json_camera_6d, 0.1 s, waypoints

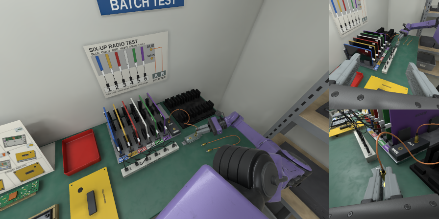R 200 128 789, -92 34 18, -13 -72 68, 11. L -385 223 269, 62 -33 71, 72 61 -33, 94. Base. Head -42 47. Camera 1534, 0 -68 -73
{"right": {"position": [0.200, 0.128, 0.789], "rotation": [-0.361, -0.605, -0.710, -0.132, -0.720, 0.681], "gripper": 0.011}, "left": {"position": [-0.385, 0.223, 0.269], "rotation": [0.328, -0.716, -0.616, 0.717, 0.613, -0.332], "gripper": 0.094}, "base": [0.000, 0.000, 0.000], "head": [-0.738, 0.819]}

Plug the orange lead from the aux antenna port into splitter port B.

{"right": {"position": [0.199, 0.130, 0.791], "rotation": [-0.357, -0.601, -0.715, -0.139, -0.722, 0.677], "gripper": 0.000}, "left": {"position": [-0.384, 0.223, 0.268], "rotation": [0.328, -0.714, -0.619, 0.711, 0.618, -0.336], "gripper": 0.094}, "base": [0.000, 0.000, 0.000], "head": [-0.730, 0.823]}
